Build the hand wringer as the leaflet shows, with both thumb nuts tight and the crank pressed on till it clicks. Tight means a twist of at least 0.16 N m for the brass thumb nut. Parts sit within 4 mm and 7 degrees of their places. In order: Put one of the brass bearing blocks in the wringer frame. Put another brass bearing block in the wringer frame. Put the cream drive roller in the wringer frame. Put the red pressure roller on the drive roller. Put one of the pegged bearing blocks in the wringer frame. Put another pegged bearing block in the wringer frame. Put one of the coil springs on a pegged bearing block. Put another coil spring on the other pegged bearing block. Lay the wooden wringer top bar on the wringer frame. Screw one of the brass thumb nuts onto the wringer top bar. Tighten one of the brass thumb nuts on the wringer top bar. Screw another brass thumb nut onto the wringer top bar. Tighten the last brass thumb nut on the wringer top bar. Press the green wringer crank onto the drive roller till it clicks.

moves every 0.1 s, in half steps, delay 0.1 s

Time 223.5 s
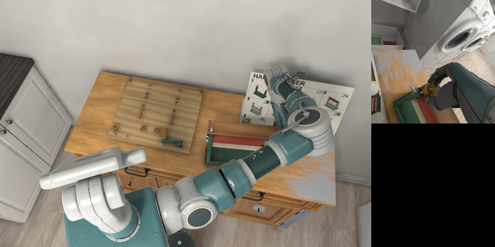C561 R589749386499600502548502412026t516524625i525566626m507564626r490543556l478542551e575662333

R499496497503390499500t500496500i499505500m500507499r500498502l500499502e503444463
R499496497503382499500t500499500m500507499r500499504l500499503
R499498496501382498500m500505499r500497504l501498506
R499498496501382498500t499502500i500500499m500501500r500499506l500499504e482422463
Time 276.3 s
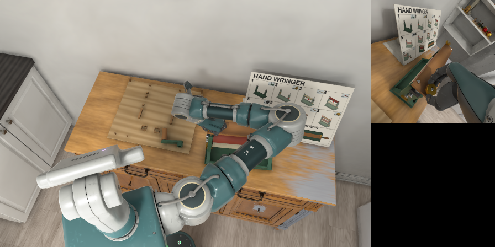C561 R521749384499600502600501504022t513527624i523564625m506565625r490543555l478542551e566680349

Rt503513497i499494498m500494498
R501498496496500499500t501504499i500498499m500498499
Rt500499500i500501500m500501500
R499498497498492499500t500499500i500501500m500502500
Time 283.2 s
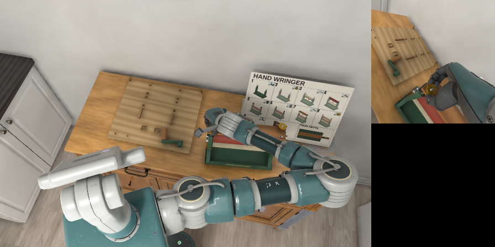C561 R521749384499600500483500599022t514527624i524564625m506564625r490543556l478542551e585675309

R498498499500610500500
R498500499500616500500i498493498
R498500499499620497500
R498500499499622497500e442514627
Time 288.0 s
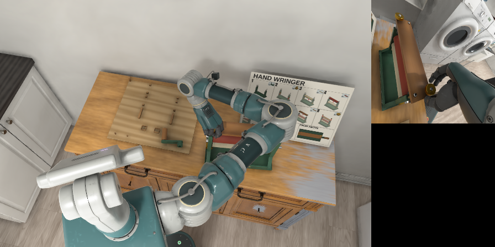C561 R520749384499600499565500424032t514523624i524570625m506570625r490540566l479539560e563683353

Rt501501500m501499500
Rt501505500i500496500m501495500
R499498497502500501500
R501498498t500505500i500496500m500495500
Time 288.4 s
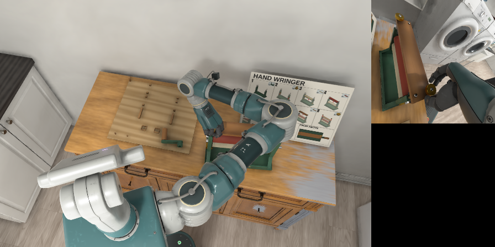C561 R521749384499600499565500424027t515525624i524568625m507567625r490540566l479539560e563683353

R501500498502502501500t500499500i500496500m500499500
R501500498503502499500i500496500
R499500497503504499500i500498500
R499498497502532501500t501511498i499497499m499495498r500500499l500500499
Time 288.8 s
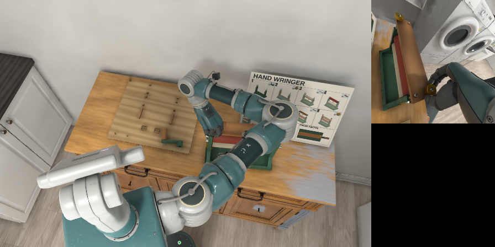C561 R521749384499600501564501423026t515524625i524564626m507566626r490540566l479539560e563683352

R497500497500574500500t502522494i499492497m499489496r500500497l500500497
R499500497500604500500t502526492i498489496m499487495
R497498497500612500500t502522494i499490497m500488496r500500497l501500497
R497498497499612502500t503524492i498489496m500487495r500500497l501501498e533492460
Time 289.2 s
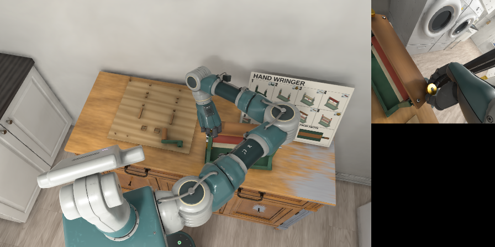C561 R521749384500600501518501402021t514528624i524564625m506565625r490540563l479539557e566684349

R497498497499612502500i498488496m500486494l501501498
R497498497500614500500t503520494i498491497m499489495r500500497l500500498
R497498497500614500500t502522493i498489497m499488495l500500498
R497498497502614501500t502520494i498491497m499489496r500500497l500500498
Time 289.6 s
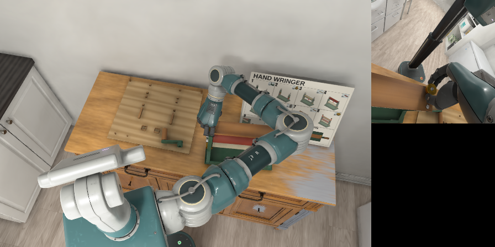C561 R521749384500600500443500418021t515528624i524564625m506565625r491540560l479540554e574682338

R496498499502612501500l500501498
R498498499500612500500i498490497r499501498l500501498
R497498501500614500500
R498500499502612501500
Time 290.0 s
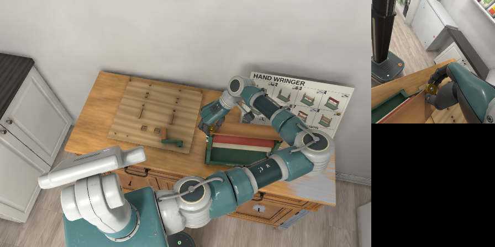C561 R521749384500600500402500482021t516528624i524564625m505564625r490541557l479541552e581678321

R498498499502608501500t500520494r500501499l500501499e523482419
R498500499502598501500
R499500502500584500500t500521493r500502499
R499500502500572500500t500520494
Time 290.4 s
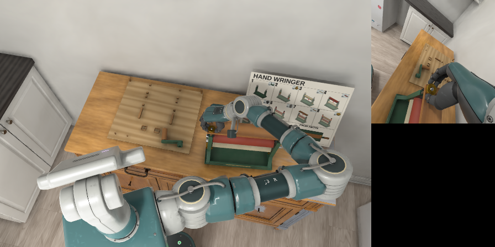C561 R521749384499600501414499550021t515528624i523564625m505564625r490542556l478542551e585674308

R499500502500568500500t501521493
R500500500500566500500t501524492i498488496m500488495e505502478
R500500500501566498500t501527490i498487495m500486494
R499500502501566498500t502528489i498486495
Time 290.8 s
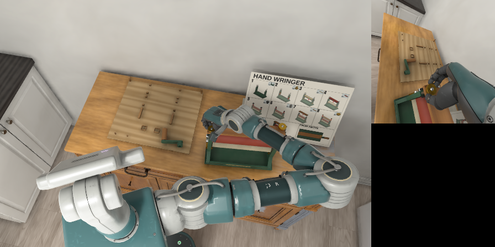C561 R521749384499600500445499583021t515528624i523564625m505564625r490543556l478542551e585674304

R500500500501572498500t500520494i499490497m500490496
R500500500500582500500t501522493i498489497m500488495
R500500500500592500500t500520494i498490497m500489496
R502500501501602498500t501523492i498489496m500488495
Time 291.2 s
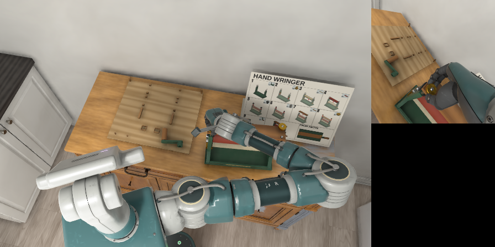C561 R521749384499600500493500600021t515528624i524564625m506564625r490543556l478542551e584676310

R502500501501610498500t501526491i498488496m500487495
R503500499501614498500t502529489i498486495m500486493
R503498499501606498500i498487496
R503498497499568497500t506529489
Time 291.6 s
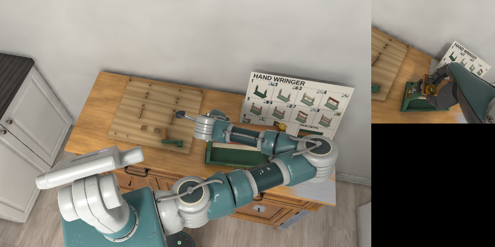C561 R520749384498600501562500579021t510528624i524562625m507565625r490543556l478542551e577681331

R504498495499530497500t510529489i497490496
hold
Rt514530489m498484493
hold
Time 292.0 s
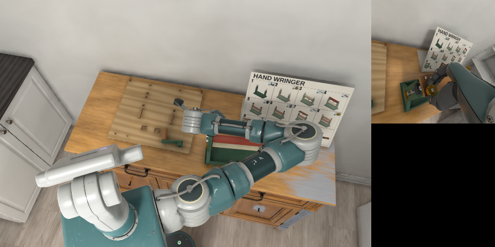C561 R520749384499600502577500564020t508528624i524561624m507565625r490543556l478542551e575682335

R504498493498528499500
R504498493498568499500e466504555
R500498494498574499500t512530489i497487496m500486494
R496498499499544497500i497485495m500491496
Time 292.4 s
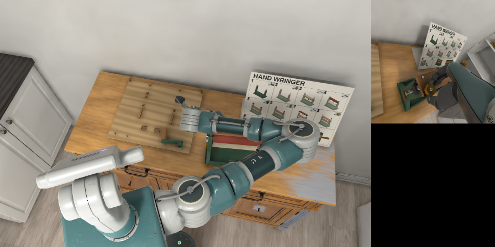C561 R521749383500600501591500541019t511528624i524564625m506560623r490543556l478542551e571682342

Rt512530489m500494498
R497498503
hold
Rt510521493i498489496m500496498
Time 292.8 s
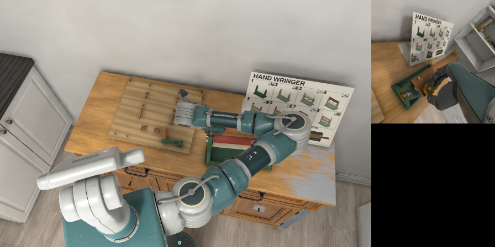C561 R521749383501600501595499531018t511529624i523564625m506559623r490543556l478542551e570683344

R497498503499500502500t503506499i500497499m500499499
Rt500499500i500501500m500501500
Rt500499500i500501500m500501500
Rt501499500i500502500m500502500
R496496501499498502500t502499500i500503500m500502500
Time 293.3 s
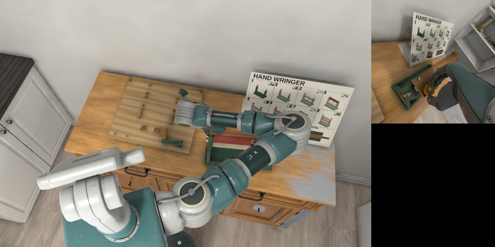C561 R521749383501600501595499531023t509526624i523566625m506561624r490543556l478542551e570683344

R496486501499494502500t503495500i500506500m500507500r500499502l500499501
R496466499499482502500t505493500i500507500m500511501r500498504l500498504
R497452495500464500500t505495500i500504500m501511501r500499503l501497504
R500464494500430500500t503499500m501505501r500499506l501499505
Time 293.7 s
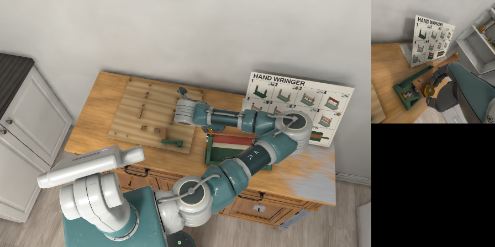C561 R521745384500600501592500538037t513520624i523573625m506571625r490541559l478540553e572681341

R500486494499400502500
R499498496497382501500m500499500r500499505l500500503
R497498495500390500500r500500502
R497498497503428499500r500500502l500500502
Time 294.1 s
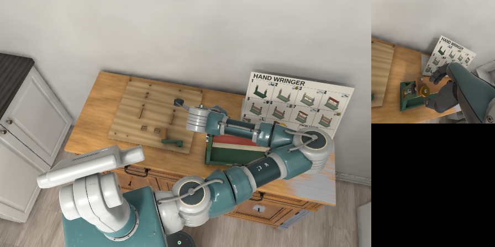C561 R521741384500600500548500588038t515520624i523573625m507573625r490540564l478539558e582679320

hold
hold
hold
hold
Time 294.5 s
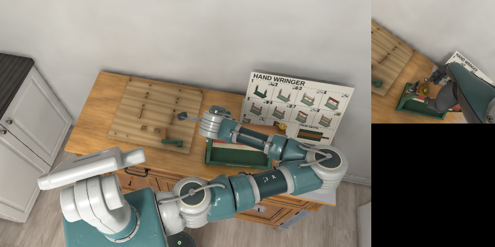C561 R521741384501600501529499596038t515520624i523573625m507573625r490540566l478539559e583678315

hold
hold
R499500497
hold
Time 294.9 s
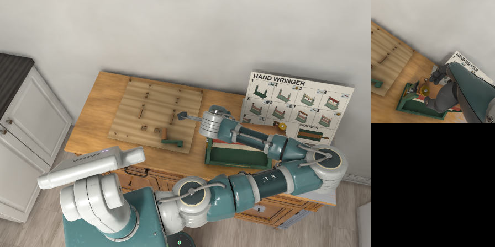C561 R521742384500600501529499596038t515520624i523573625m507573625r490540566l478539559e583678315

hold
R497500497
hold
Re503508490
hold
Re504518487
Re504514489
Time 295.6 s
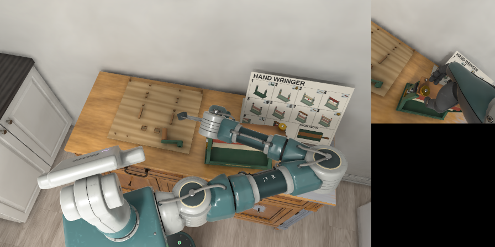C561 R521742384500600501529499596038t515520624i523573625m507573625r490540566l478539559e583678315

Re505528485
Re504526487
Re502528486
hold
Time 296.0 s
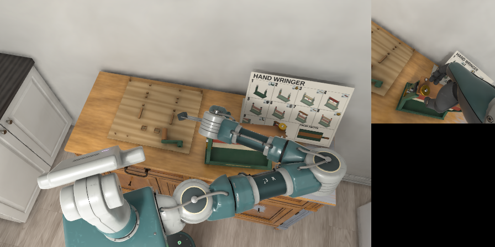C561 R521741384500600501529499596038t515520624i523573625m507573625r490540566l478539559e583683314

Re502522488
Re502528486
R498498499499500502500e501534484
R497500497e498534487
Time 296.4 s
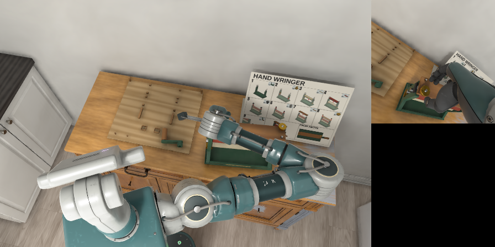C561 R521742384500600501529499596038t515520624i523573625m507573625r490540566l478539559e583687313

Re498534487
Re495538488
hold
hold
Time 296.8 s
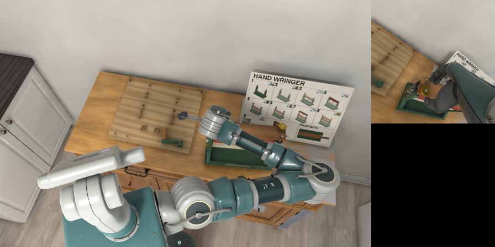C561 R521742383500600500529500596038t515520624i523573625m507573625r490540566l478539559e583693312

hold
R499458497e501494496
R499420497e501478503
R497400497e502472507
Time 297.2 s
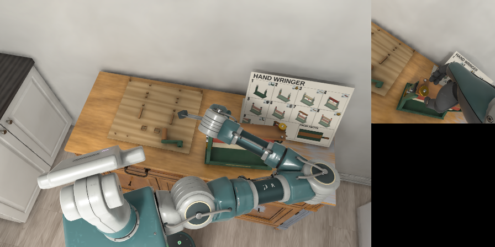C561 R521734383499600501529500596038t515520624i523573625m507573625r490540566l478539559e583691312

R496408499e501478511
R496424499e501486509
R498442499
R499468497
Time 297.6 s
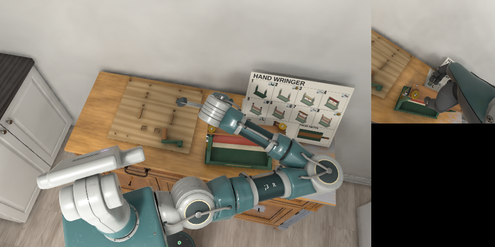C561 R521719383499600501529500596038t515520624i523573625m507573625r490540566l478539559e583686315

hold
hold
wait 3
R496498499
hold
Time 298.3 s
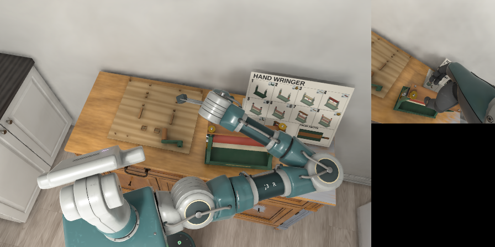C561 R521717383499600500529500596038t515520624i523573625m507573625r490540566l478539559e583686315

hold
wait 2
R498498499501498498500
R501496504499498496500
R504490514500496494500
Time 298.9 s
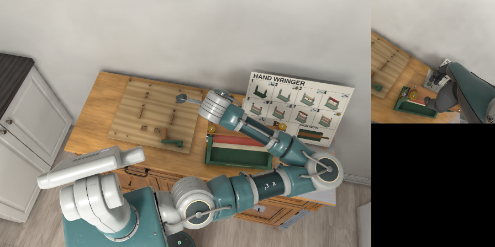C561 R521717384500600501528499596038t515520624i523573625m507573625r490540566l478539559e583685316

R507484523499494491500
R507478531500490487500
R504474541498486485500
R500468548498482485500
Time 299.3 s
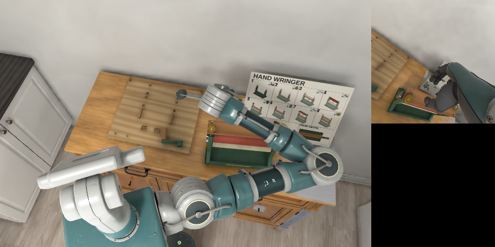C561 R523714389507600500523498597038t515520624i523573625m507573625r490540566l478539559e582680321

R493464556498480485500
R483462562498476485500e480462550
R469464568496472484500
R455466570495468488500e467474565
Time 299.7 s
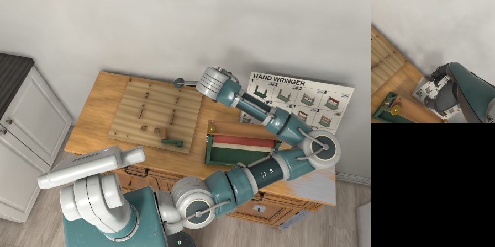C561 R522707401518598500508499600038t515520624i523573625m507573625r490540566l478539559e577672331

R442470572495464490500e460502576
R430480571493462496500e452522580
R414490574492458500500e446526582
R405498569492458506500e440532578
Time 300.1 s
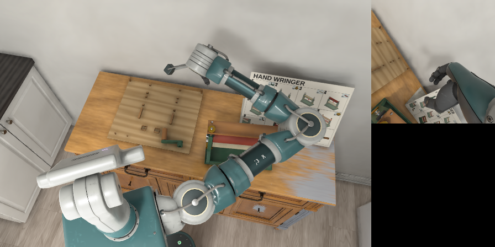C561 R510702416523597500484504599038t515520624i523573625m507573625r490540566l478539559e567673347

R406510559490460512500e441542570
R407522551489460515500
R409532545488462519500e435568553
R415542539489466524500e433584546
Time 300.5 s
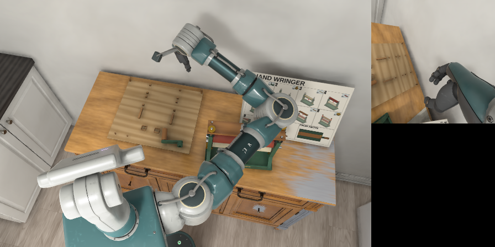C561 R491705428516599498456509589038t515520624i523573625m507573625r490540566l478539559e555681360

R424560531485470527500e437594533
R434564526485474529500e444584520
R442568518485478529500e446584511
R451572510485484529500e449582503
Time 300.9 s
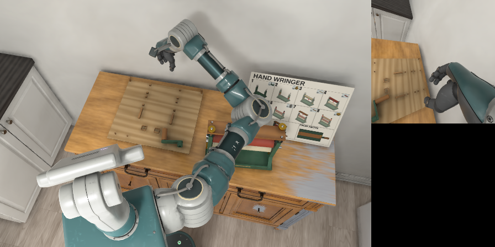C561 R476716435499599489437508578038t515520624i523573625m507573625r490540566l478539559e542699366

R460574507488488526500e455576497
R468570503489490524500e461568492
R475564499489492522500e468558490
R483554495490496518500e474546490
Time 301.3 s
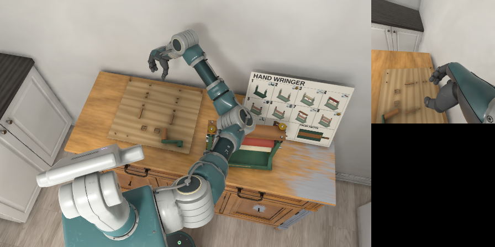C561 R468731436483596479430503571038t515520624i523573625m507573625r490540566l478539559e535713364

R487542494494498513500e478536491
R491526495496498507500
R495514496
R497504497499500502500
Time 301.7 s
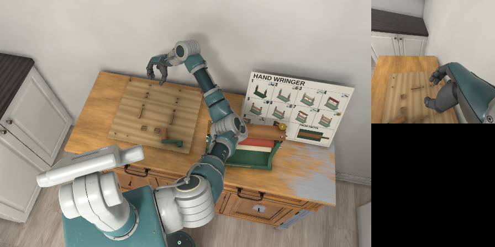C561 R466739436476593474428501570038t515520624i523573625m507573625r490540566l478539559e532718363

hold
hold
hold
hold
hold
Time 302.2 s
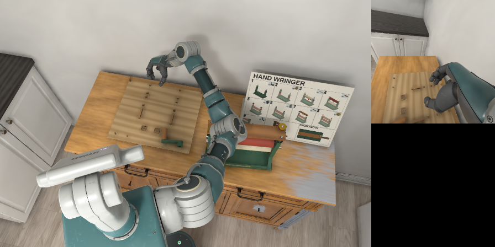C561 R466739436475593474428501570038t515520624i523573625m507573625r490540566l478539559e532718363

R499496496
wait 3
Ri500502500
Rt500493501i500509502m500505501r500499504l501499501
Rt500482502i499518502m499515502r499499521l502496511
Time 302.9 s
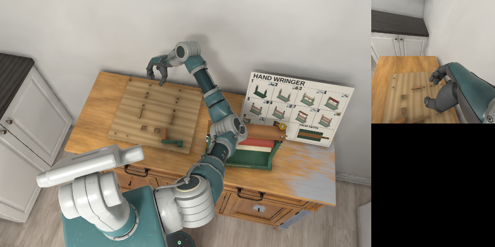C561 R466739436475593474428501570039t515520624i523574625m507573625r490540566l478539559e532718363

Rt500474500i498527499m498523501r497522548l500507536
Rt500475498i498520498m498523500r495551551l495538547
Ri499513497m498519498r498564530l491566529
Rr500545507l493551508
